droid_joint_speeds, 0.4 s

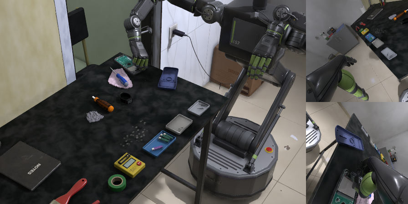R joints 8 97 -20 106 127 -48 -84, 409 -396 819, 30 -7 -95, 26 97 2, 0, tips 18 37 106, 20 56 108, 6 45 63, -10 43 56, -22 42 51. L joints 127 55 -84 135 94 -95 81, 343 166 1027, 0 0 -100, -100 0 0, 96, tips 15 12 123, 21 -106 124, 4 -106 125, -13 -107 122, -28 -104 102. Torso joints 281. Camera 1623 634 1878, -62 -48 -62, -62 79 1

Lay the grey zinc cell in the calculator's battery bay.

[-0.01, -0.04, 0.04, -0.06, -0.02, -0.06, -0.01, 1.00, 0.000, 0.000, 0.000, 0.000, 0.000, 0.000, 0.000, 0.000, 0.000, 0.000, 0.000, 0.000, 0.000, 0.000, 0.000, 0.00, 0.00, 0.00, 0.00, 0.00, 0.00, 0.00, 0.00, 0.000, 0.000, 0.000, 0.000, 0.000, 0.000, 0.000, 0.000, 0.000, 0.000, 0.000, 0.000, 0.000, 0.000, 0.000, 0.000]
